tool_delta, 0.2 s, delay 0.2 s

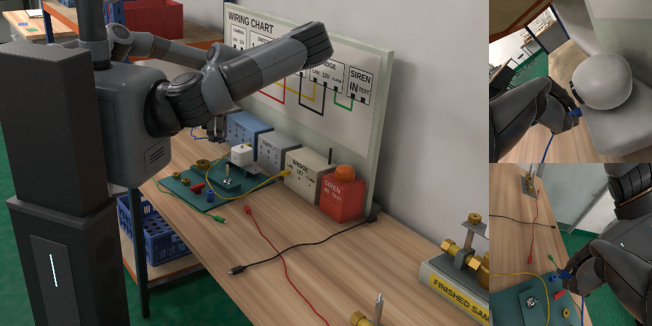R -63 559 1275, 0 100 0, -21 0 -98, 10, tips 17 32 123, 25 59 125, 6 59 124, -14 43 56. L -136 683 1716, 4 100 7, 59 3 -81, 10, tips 17 -32 123, 24 -57 125, 6 -58 124, -14 -43 56. Base. Camera 747, 1 45 89, 100 -2 0

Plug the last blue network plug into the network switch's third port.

R500500500500500500490t503519494i499489496m500491496r500499500 L502501499500500500490t504482494i499513495m500505498r500500500 B500500499
